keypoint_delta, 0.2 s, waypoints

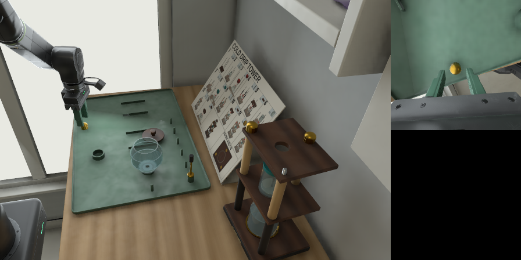R -368 687 907, 0 100 0, -4 0 -100, 41. Base. Camera 734, 2 62 78, 100 -3 0

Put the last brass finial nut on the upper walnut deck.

R499528500503500500501500500 B500499500
